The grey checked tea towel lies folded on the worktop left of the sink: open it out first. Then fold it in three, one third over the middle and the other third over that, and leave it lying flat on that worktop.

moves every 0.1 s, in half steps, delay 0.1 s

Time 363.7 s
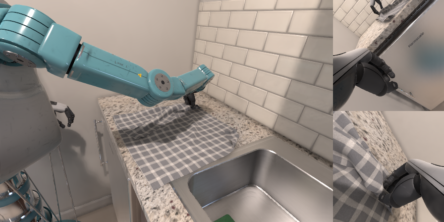C527 R533598456522597514454497589011t515533624i521558626m504558626e491548375 L385617429516598507410518459010t515466624i521441625m504440625e287583392

Rt500504500i500494500m500494500
Rt500504500i500494500m500494500
Rt500505500i500494499m500494500
Rt500506500i500494498m500495499
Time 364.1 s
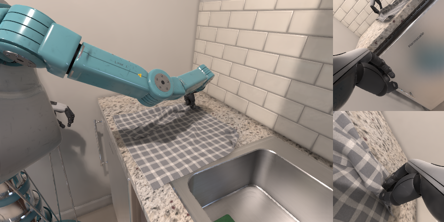C527 R533598456522597514454497589001t515536625i521553626m504551626e491548375 L385617429516598507410518459010t515466624i521441625m504440625e287583392

Rt500504499i500496499m500498499
Rt501515495i499489496m500494497
Rt502526489i497482492m501490494
Rt503534484i496477489m501487493
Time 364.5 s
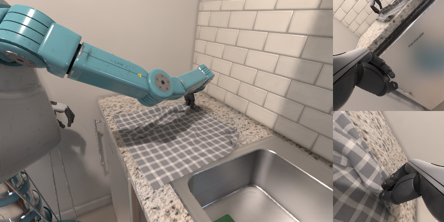C527 R533598456522597514454497589000t515536625i522550626m504550626e491548375 L385617429516598507410518459010t515466624i521441625m504440625e287583392

hold
hold
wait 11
R504490493
R508480488500498500500
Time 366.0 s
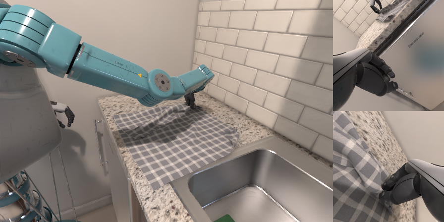C527 R533598456522597514454497589000t516536625i522549625m505550627e491548375 L385617429516598507410518459010t515466624i521441625m504440625e287583392

R513476479
R515476475
R515482473
R513486479
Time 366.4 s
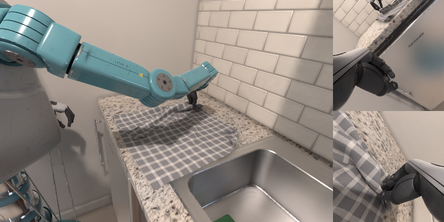C527 R536593452522597514454497588000t516536625i522549625m505550627e493547372 L385617429516598507410518459010t515466624i521441625m504440625e287583392

R509492486
R502498494498500499500
hold
hold
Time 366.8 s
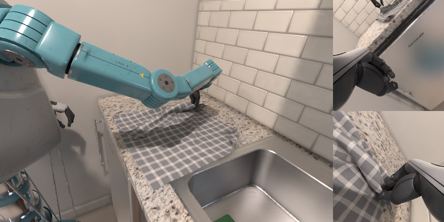C527 R538591449522597514454497589000t516536625i522549625m505550627e494546370 L385617429516598507410518459010t515466624i521441625m504440625e287583392

R508500488502502501500
R516502472501504503500
R523504457503506505500
R527506450504506506500
